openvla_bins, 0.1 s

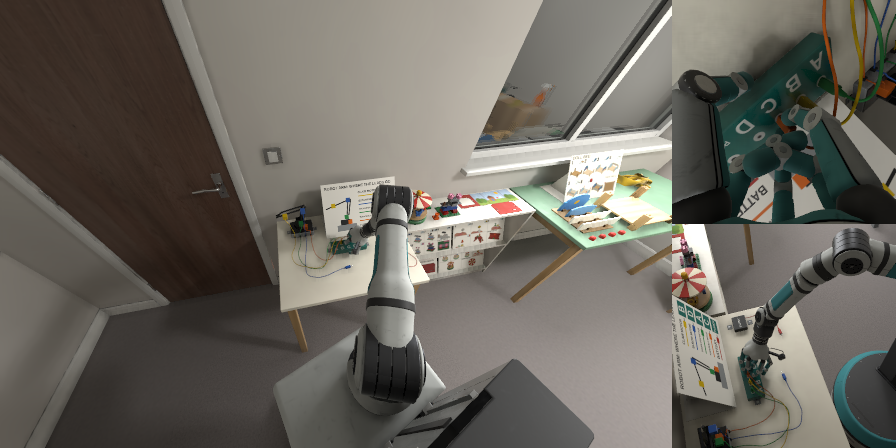R 69 92 1200, -46 34 82, -18 -94 28, 47, tips 0 -61 146, 10 -5 146, -12 -18 91, -8 9 147, 14 5 119. Base. Camera 966, 0 -70 -71

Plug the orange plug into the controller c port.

128 128 128 128 128 128 85 128 128 128 128 128 128 128 128 128 128 128 128 128 128 128 128 128 128
